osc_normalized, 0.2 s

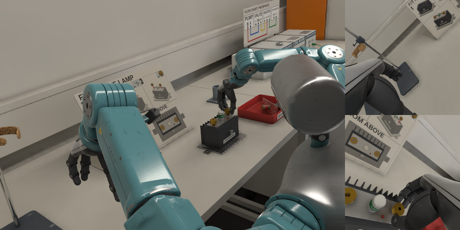R 573 -287 111, -1 0 -100, 91 -41 -1, 24, tips 13 27 123, 24 67 125, 6 65 124. L 429 398 232, 0 0 -100, -100 0 0, 96, tips 15 12 123, 21 -106 124, 4 -106 125. Base. Camera -79 705 603, 63 -67 -39, -75 -65 -10

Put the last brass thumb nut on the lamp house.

[0.000, -0.005, -0.002, 0.003, 0.004, 0.656, 0.56, 0.000, 0.000, 0.000, 0.000, -0.011, 0.000, 0.003, -0.010, 0.000, 0.000, 0.000, 0.000, 0.000, 0.000, 0.000, -1.00, 0.000, 0.000, 0.000, 0.000, 0.000, 0.000, 0.000, 0.000, 0.000, 0.000, 0.000, 0.000]
